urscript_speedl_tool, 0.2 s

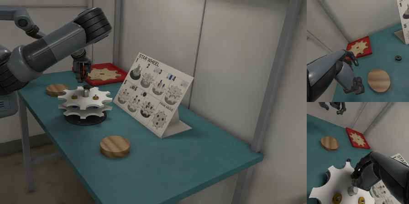R -294 497 1309, 1 100 0, 17 0 98, 24, tips 17 26 123, 25 66 125, 6 66 124, -14 43 56. L -515 471 1537, 12 99 -7, -53 1 -85, 21, tips 17 -21 107, 26 -72 109, 6 -44 75, -13 -41 66. Base. Camera 1539, 4 41 91, 100 -9 0

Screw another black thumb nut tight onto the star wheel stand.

speedl(in_tool([0.029, -0.201, 0.027, 0.00, -0.05, -0.62]), a=5) # right
rq_move(229) # right
set_thumb([0.000, 0.000, 0.000]) # right
set_index([0.000, 0.000, 0.000]) # right
set_middle([0.000, 0.000, 0.000]) # right
set_ring([0.000, 0.000, 0.000]) # right
speedl(in_tool([0.000, 0.000, 0.000, 0.00, 0.00, 0.00]), a=5) # left
rq_move(199) # left
set_thumb([0.000, 0.000, 0.000]) # left
set_index([0.000, 0.000, 0.000]) # left
set_middle([0.000, 0.000, 0.000]) # left
set_ring([0.000, 0.000, 0.000]) # left
set_base([0.000, 0.000, 0.00])
